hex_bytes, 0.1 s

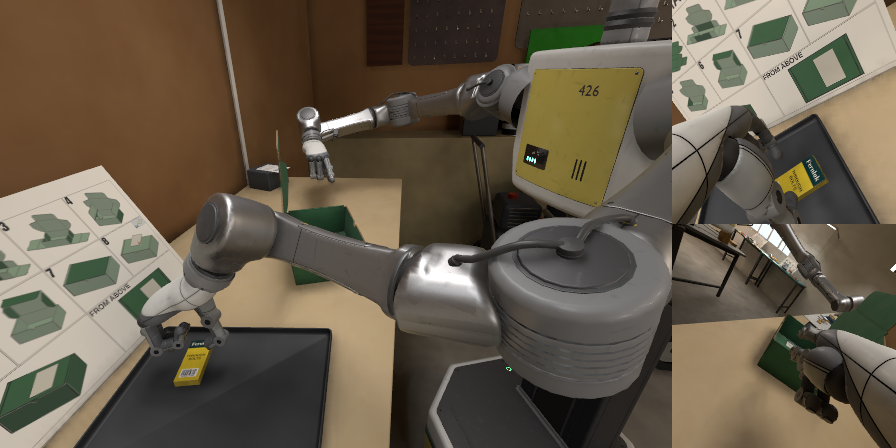R -51 322 947, 5 97 -24, 17 -24 -96, 0, tips 30 105 101, 29 155 105, 5 37 83, -10 34 77. L -242 377 371, 1 100 0, 100 -1 6, 27, tips 15 -21 122, 17 -80 123, 7 -47 80, -11 -43 71. Camera 1263, -2 43 90, 100 4 0

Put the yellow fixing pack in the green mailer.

800800800800800800FF68008008008008008008008008008008008007F1802826800800800BDE800800800800800800800800800800800800
